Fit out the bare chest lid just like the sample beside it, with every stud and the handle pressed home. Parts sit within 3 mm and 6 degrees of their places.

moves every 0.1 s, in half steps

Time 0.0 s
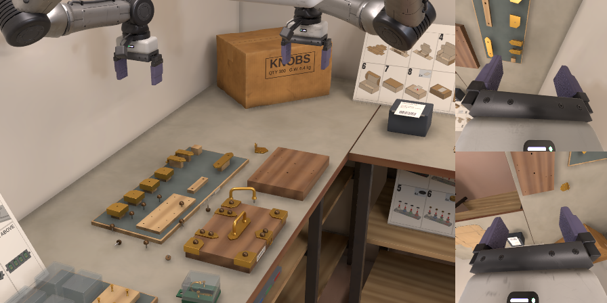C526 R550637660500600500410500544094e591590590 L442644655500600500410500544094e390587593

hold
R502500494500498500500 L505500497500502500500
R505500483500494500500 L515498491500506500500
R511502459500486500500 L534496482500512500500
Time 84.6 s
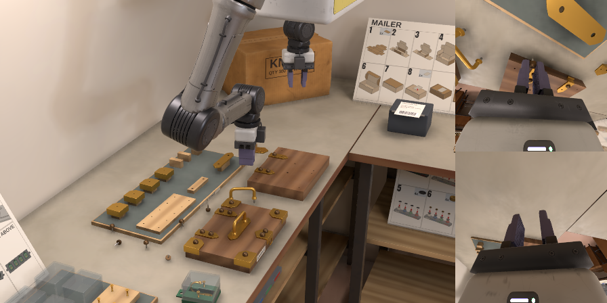C526 R555681745500600500600500503030e603576775 L514701649500600500518500598011e480641576

L589496569
L590498567
L583500561
L570502556
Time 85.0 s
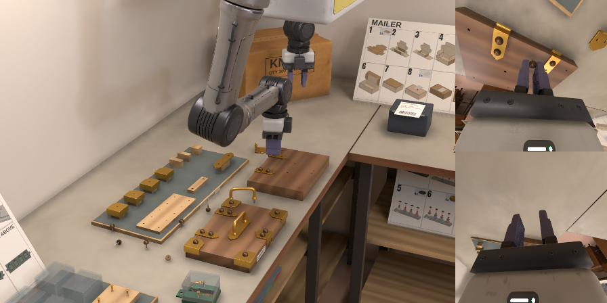C526 R555681745500600500600500503030e603576775 L533700663499600500518500598011e493646592

L550502540
L531502525
L514502510
hold
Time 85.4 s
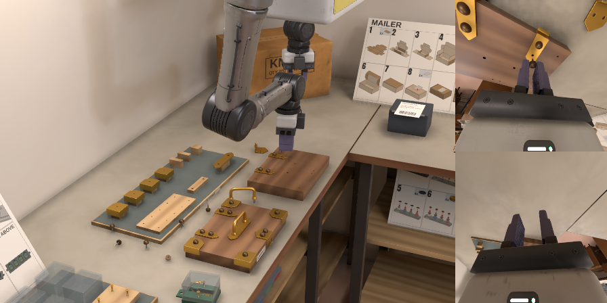C526 R555681745500600500600500503030e603576775 L540701669499600500518500598011e500646599

L502500501
hold
hold
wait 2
L500502500501500498500
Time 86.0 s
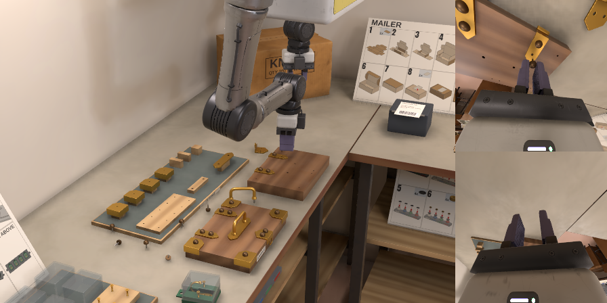C526 R555681745500600500600500503030e603576775 L541701669500600500518500598011e500646599

L500506500502500494500
L500512500502500494500
L499516502501500496500
L500518500
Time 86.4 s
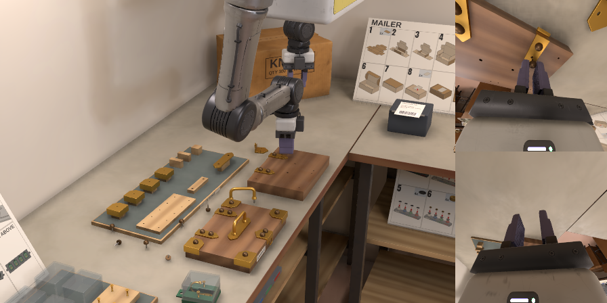C526 R555681745500600500600500503030e603576775 L541704669503600501518498598011e500646598

L500516500501500498500
L501512498
L501514496
hold
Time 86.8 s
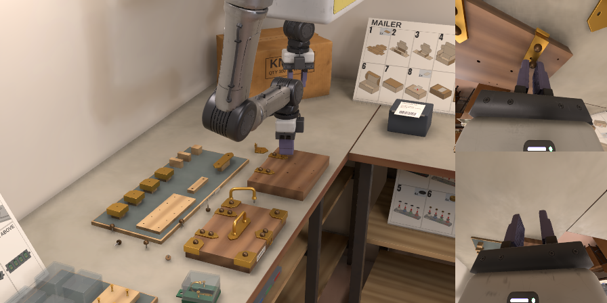C526 R555681746500600500600500503030e603576775 L541704670503600502518498598011e500646598

L499514496
L500514494
hold
hold
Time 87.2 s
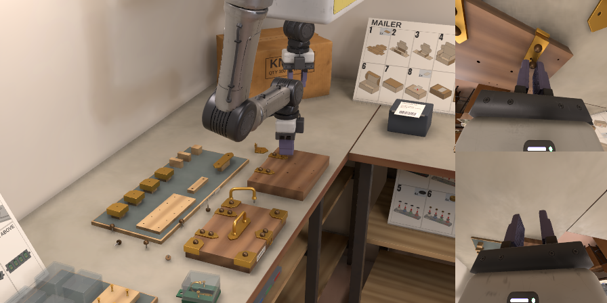C526 R555681745500600500600500503030e603576775 L541704670503600502518498598011e500646598

hold
hold
L499508496
L499502496
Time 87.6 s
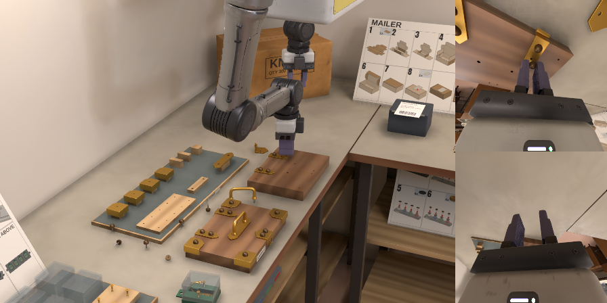C526 R555681746500600500600500503030e603576775 L541704670504600502518498598011e500646598

L499492496
L501480498
L502478501
L501486502
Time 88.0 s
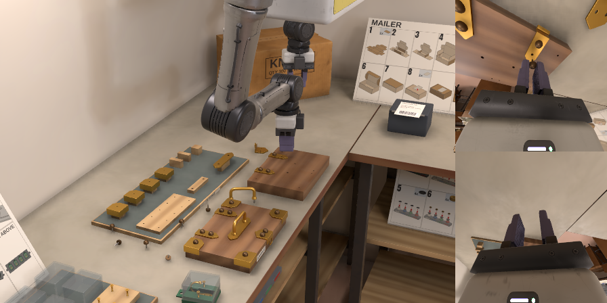C526 R555681745500600500600500503030e603576775 L541701669504600501518498598011e499646598

Le507500496
hold
L501500498
hold
hold
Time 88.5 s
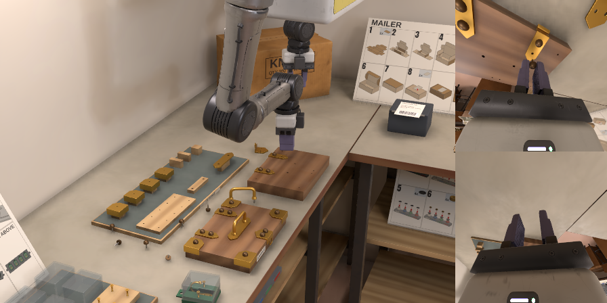C526 R555681745500600500600500503030e603576775 L541701669504600501518498598011e500646597

hold
L501500502
hold
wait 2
L500502500
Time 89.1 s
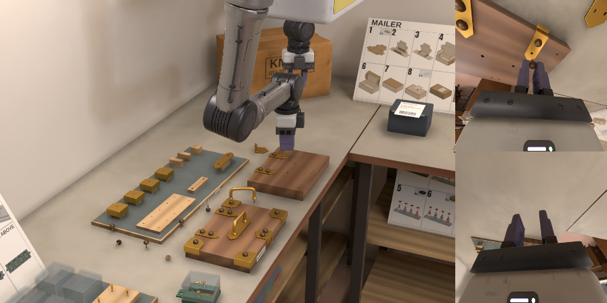C526 R555681745500600500600500503030e603576775 L541701669504600501518498598011e500646598

L500506500502500499500
L500512500505500497500
L498516499504500499500
L498516499
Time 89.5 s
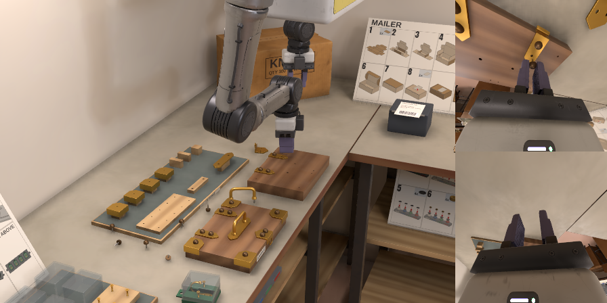C526 R555681745500600500600500503030e603576775 L541703669505600503518496598011e500646597

L500514500
L500508500
hold
L499502502
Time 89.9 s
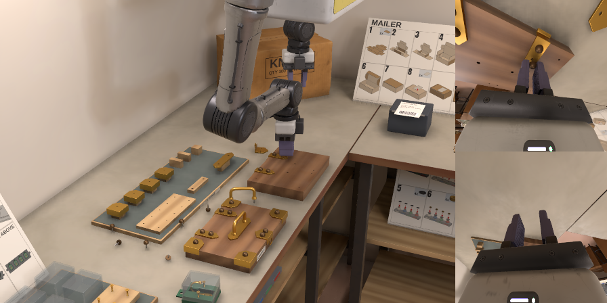C526 R555681745500600500600500503030e603576775 L541705669505600504518495598011e500646597

hold
L500502500
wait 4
L500502500
L500504500
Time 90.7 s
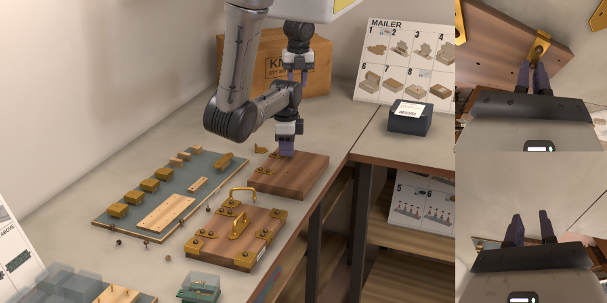C526 R555681745500600500600500503030e603576775 L541705669505600504518495598011e500646597

L498506499
L498508499
hold
hold
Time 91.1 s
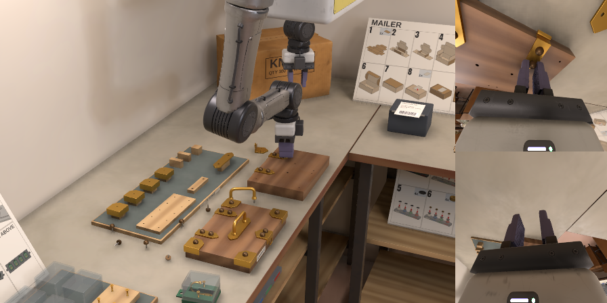C526 R555681745500600500600500503030e603576775 L541706669505600504518495598011e500646597

L498504499
L500504500
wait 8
L500504500501500498514
L498504499501500498505
hold
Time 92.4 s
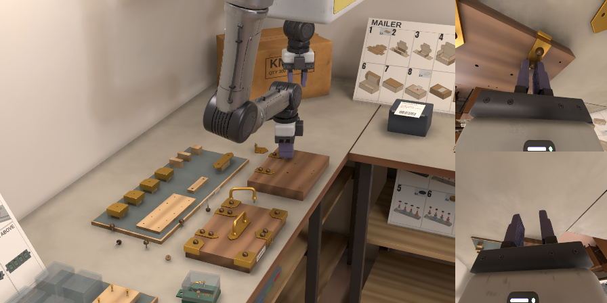C526 R555681745500600500600500503030e603576775 L541706669505600504518495598012e500646596

L500502500
hold
L500496500
L500492500499500502500
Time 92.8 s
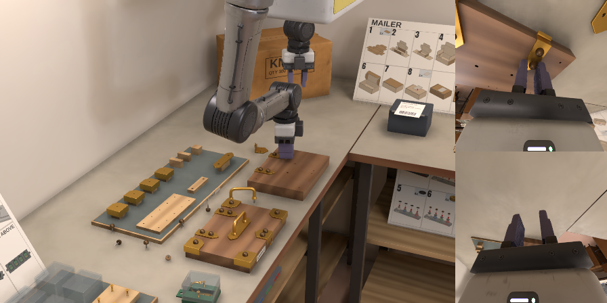C526 R555681745500600500600500503030e603576775 L541706669505600504518495598016e500647596

L500486500497500505500
L499484502496500507500
L499486502496500507500
L500492500495500505500
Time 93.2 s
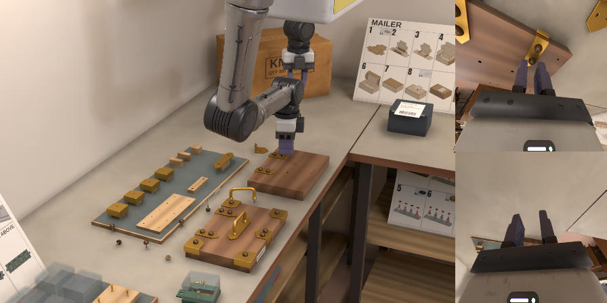C526 R555681745500600500600500503030e603576775 L540704669501600502518498598016e501646598

hold
hold
hold
L500498500500500500484
hold
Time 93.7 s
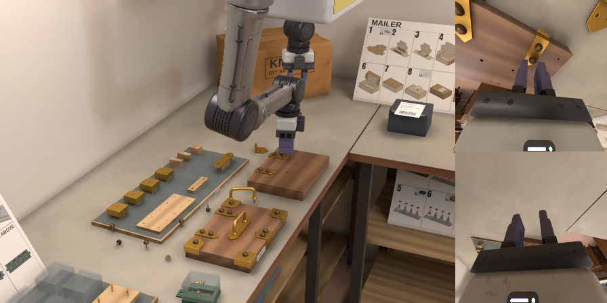C526 R555681745500600500600500503030e603576775 L540703669500600500518500598016e501646599

L500500500
hold
hold
hold
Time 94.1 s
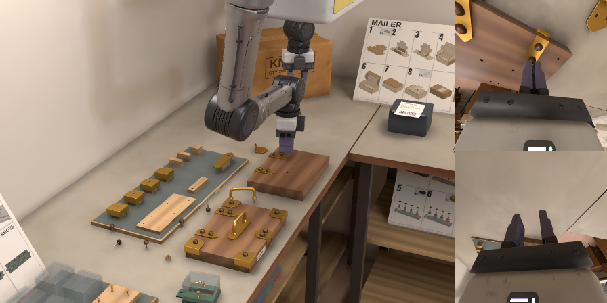C526 R555681745500600500600500503030e603576775 L540703669500600500518500598000e501646599

hold
hold
L500502500
L500504500
L500508500
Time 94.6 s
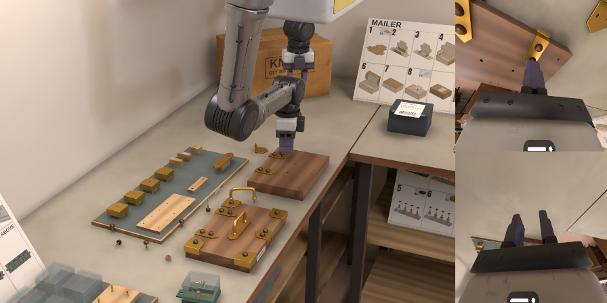C526 R555681745500600500600500503030e603576775 L540703669500600500518500598000e501646599

L500510500
L500514500
L501520498
L501520498
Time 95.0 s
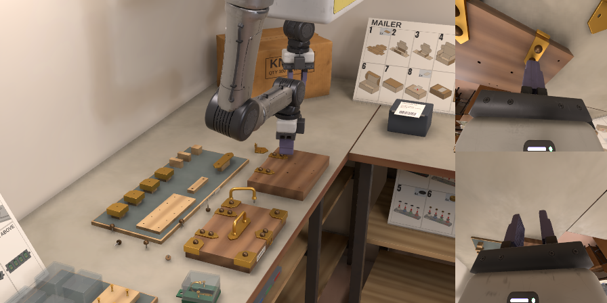C526 R555681745500600500600500503030e603576775 L540705670500600500518500598000e501646599

L498514499
L498516499
hold
hold
L499516498
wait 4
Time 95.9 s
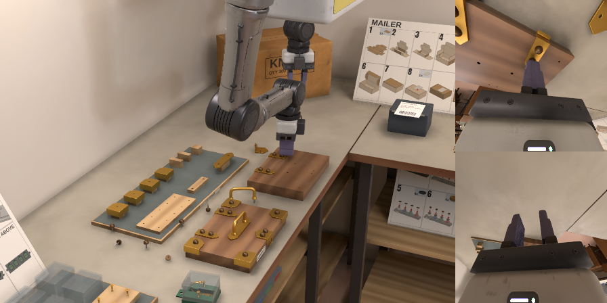C526 R555681745500600500600500503030e603576775 L540705669499600500518500598000e502646599

L498506499
L496498499500498500540
L486482496500494500540
L473468493501488498540
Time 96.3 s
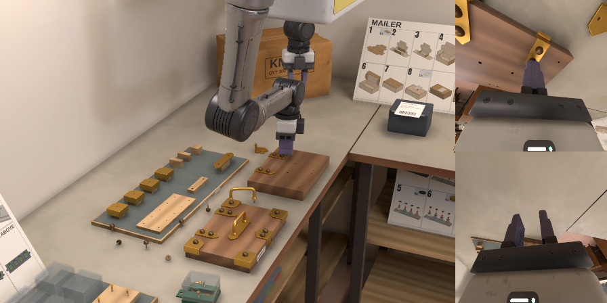C526 R555681745500600500600500503030e603576775 L540704669499600500516500599000e501647598

L444474485501478498540
L417486478500466500540
L400494472498458499540
L394498470498454499535
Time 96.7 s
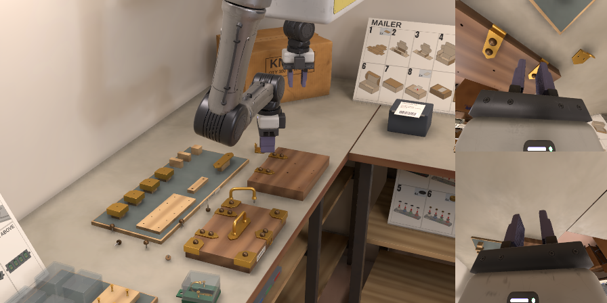C526 R555681745500600500600500503030e603576775 L524700665500600500494500600026e494646590

L392500472500454500500
L390500471499454502500
L392498472499454502500
L392498472500454500500
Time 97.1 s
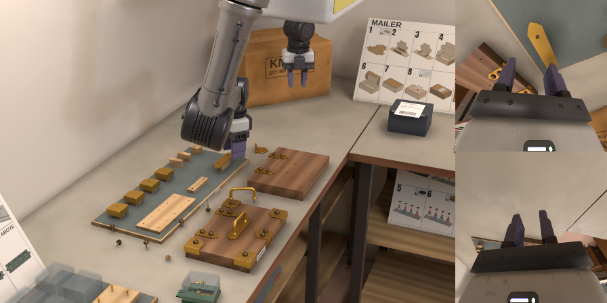C526 R555681745500600500600500503030e603576775 L500699659500600500460500592052e487644579

L394498472500454500500
L393500474499454502500
L396502473499454502500
L396504471500454500500
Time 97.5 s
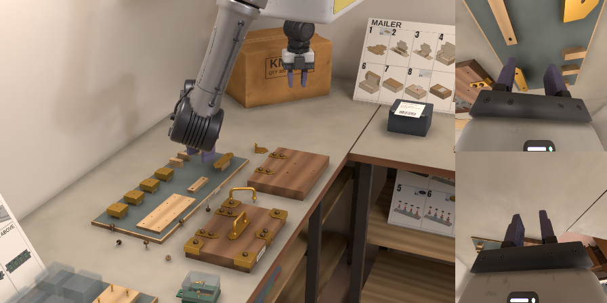C526 R555681745500600500600500503030e603576775 L478699653500600500431500573052e481641573

L400504472500456500500
L405500475500460500500
L430498482500470500500
L456498486499480502500
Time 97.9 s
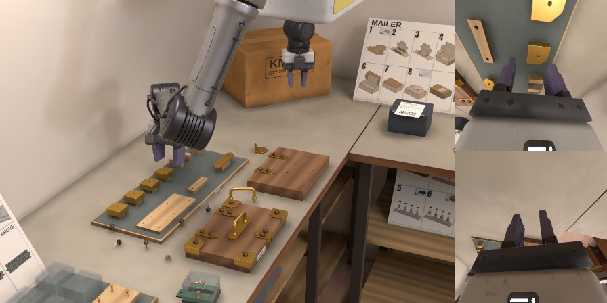C526 R555681745500600500600500503030e603576775 L458699648500600500414501550052e477639570

L483498494499490502500
hold
L498500499
hold
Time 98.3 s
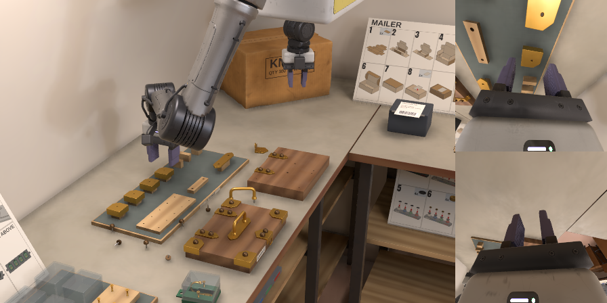C526 R555681745500600500600500503030e603576775 L456699647500600499411500546052e477638570

hold
hold
hold
L500504500
L500512500
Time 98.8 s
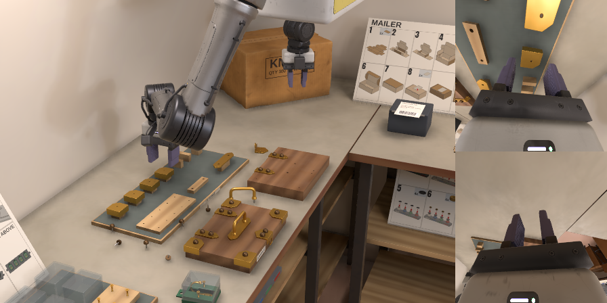C526 R555681745500600500600500503030e603576775 L456700647500600499411500546052e477638570

L500522500
L501528498
L501526498
L502520501
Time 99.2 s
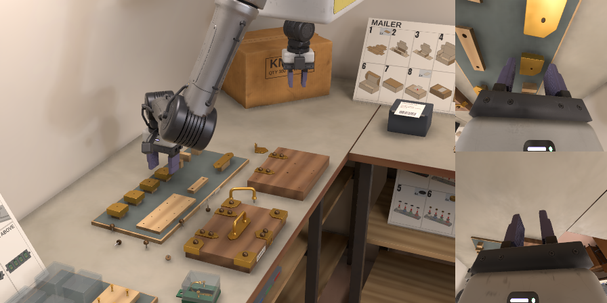C526 R555681745500600500600500503030e603576775 L456705647500600499411500546052e478639571

L499512502500498500500
L499506502
hold
hold
L500500500500500500478
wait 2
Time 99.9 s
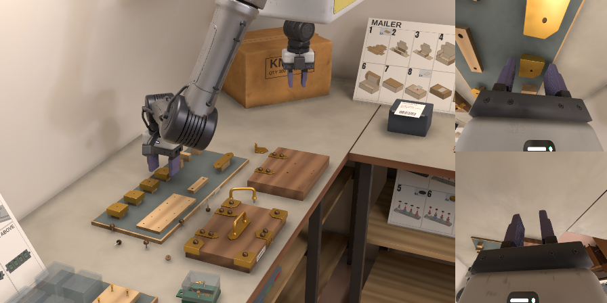C526 R555681745500600500600500503030e603576775 L456706647500600499411500546052e478639572

hold
hold
hold
hold
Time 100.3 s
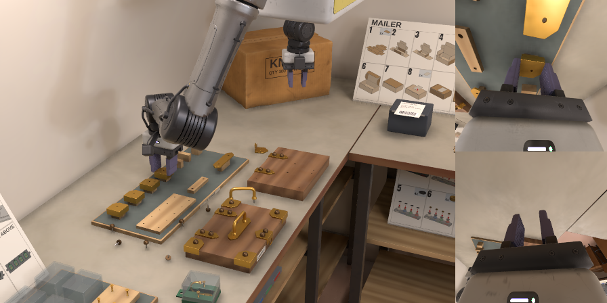C526 R555681745500600500600500503030e603576775 L456706647500600499411500546037e478639572

hold
hold
L500500500500500500490
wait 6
L500492500
L501482498
L505470497
L514462495
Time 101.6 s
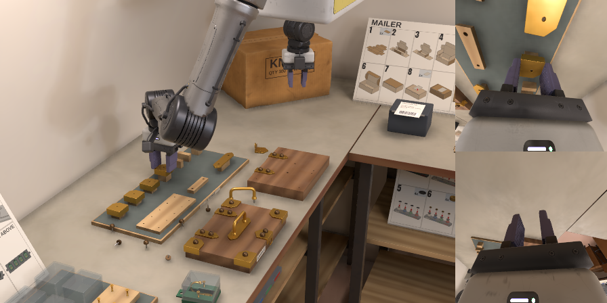C526 R555681745500600500600500503030e603576775 L456703647500600499411500546037e478639570

L540468490
L564480484
L589494478
L601502477
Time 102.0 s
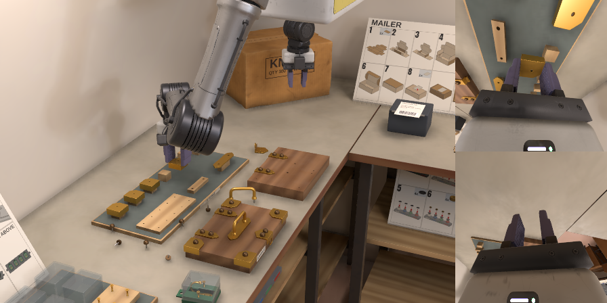C526 R555681745500600500600500503030e603576775 L469698644500600499411500546037e483640564

L606506474500498500500e562510467
L605506472e565508465
L607506470
L607504472
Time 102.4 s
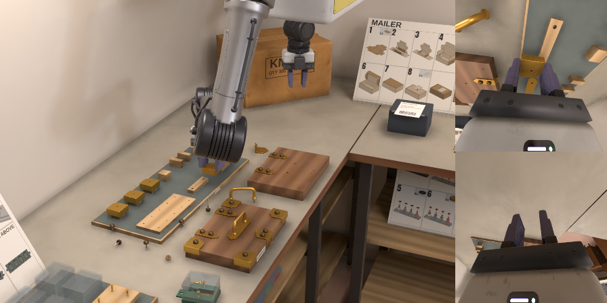C526 R555681745500600500600500503030e603576775 L491699638499600500411500545037e496641557

L608502475500498500500
L607502476
L609502477
L608502475
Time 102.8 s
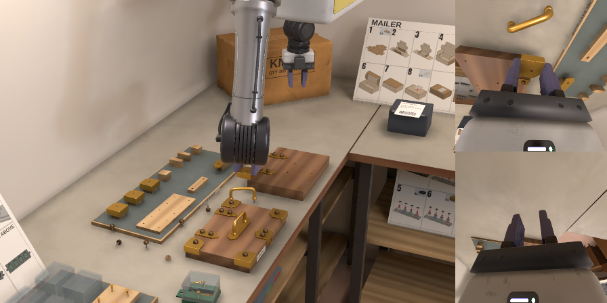C526 R555681745500600500600500503030e603576775 L514700632499600500410499544037e509641552

L608502475501498498500
L606504476
L597506476
L587510475
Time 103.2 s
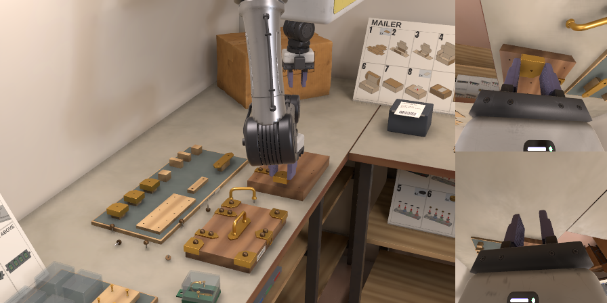C526 R555681745500600500600500503030e603576775 L536701627500600500410500543037e521639548

L561510481
L532508490
hold
L502502501
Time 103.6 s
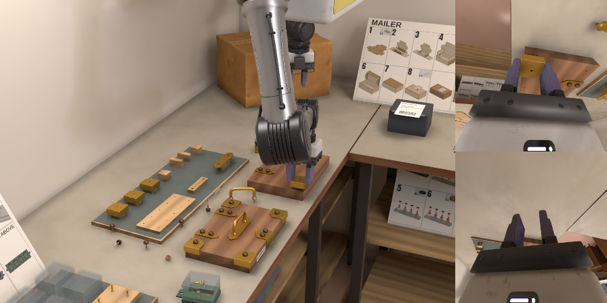C526 R555681745500600500600500503030e603576775 L545702624500600500410500543037e526638547

hold
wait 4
L500504500
L500510500
L500518500
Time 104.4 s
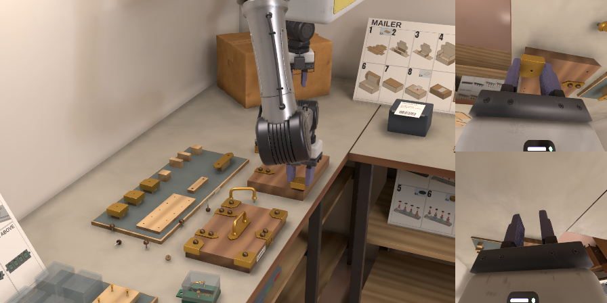C526 R555681745500600500600500503030e603576775 L545703624500600500410500543037e526638547

L500522500
L499518502
L499512504
L499508504
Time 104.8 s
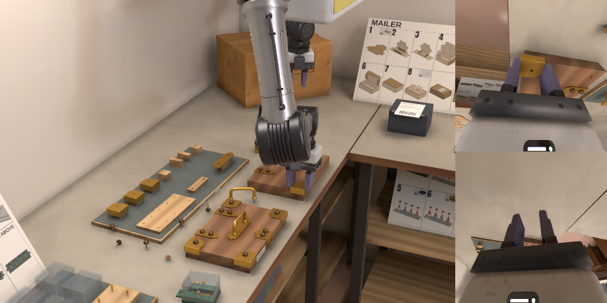C526 R555681745500600500600500503030e603576775 L545707625500600500410500543037e526639548

L499504504500500500514
L499500502500500500509
hold
hold
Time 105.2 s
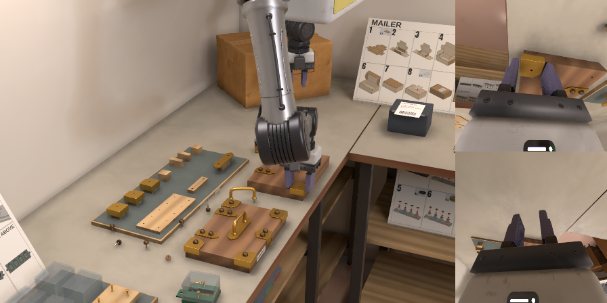C526 R555681745500600500600500503030e603576775 L545708625500600500410500543047e526639549

L500500500
hold
hold
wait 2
L500492500
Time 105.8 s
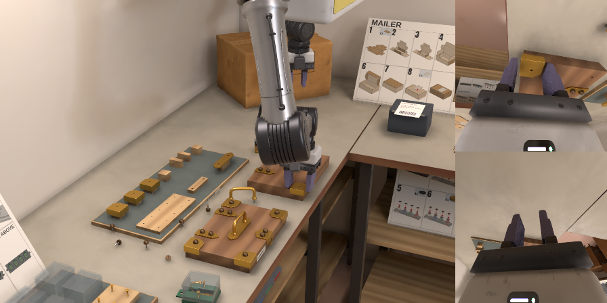C526 R555681745500600500600500503030e603576775 L545708625500600500410500543046e526639549

L498484499
L495472497500502500500
L487466493498506499480
L468468481500518500500
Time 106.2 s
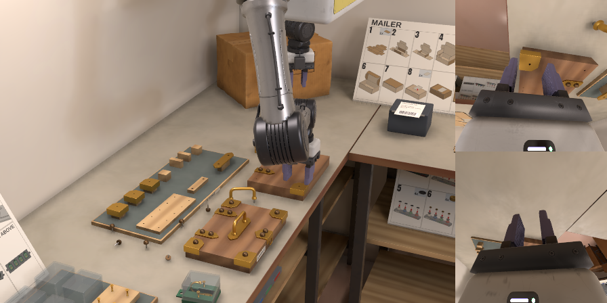C526 R555681745500600500600500503030e603576775 L543701624500600499411501546046e525638547

L446476471500528500500
L425486462500538500500
L416496457500546500500
L411500454500550500500
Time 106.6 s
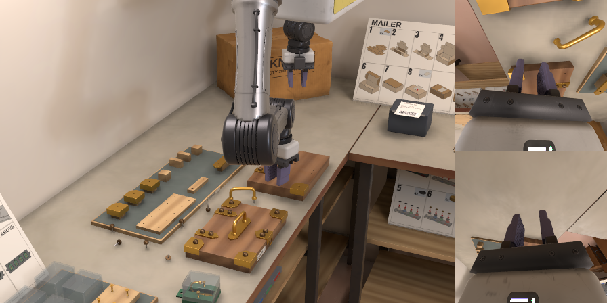C526 R555681745500600500600500503030e603576775 L527699616500600500429500570026e509635540

L409500453500548500500
L406500455500548500500
L408502457500548500500
L406504457500548500500
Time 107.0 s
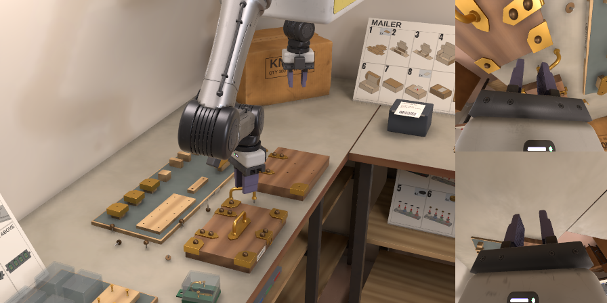C526 R555681745500600500600500503030e603576775 L507699606500600500458500591026e489627533

L406504457500548500500
L406500455500550500500
L408498455500548500500
L410500456500548500500
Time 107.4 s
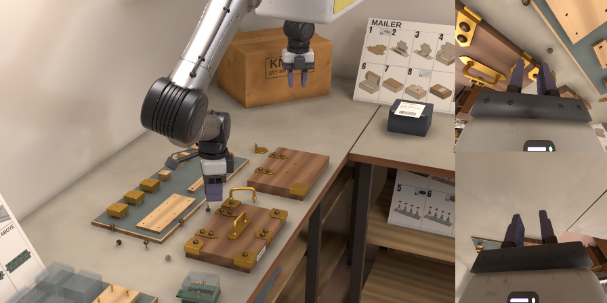C526 R555681745500600500600500503030e603576775 L487699597500600500493500600026e474615528

L416504457500546500500
L432514466500536500500
L451522475500526500500
L472522487500514500500
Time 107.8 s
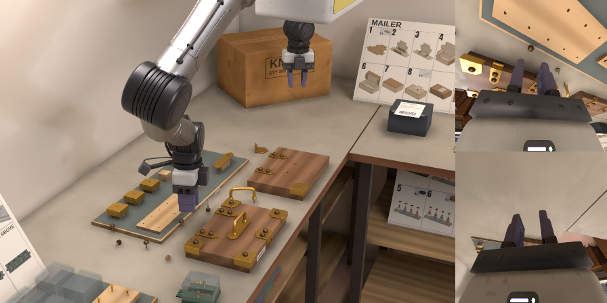C526 R555681745500600500600500503030e603576775 L474703590500600500518500598026e467607526

L489518495500506500500
L498510499
L500504500
hold
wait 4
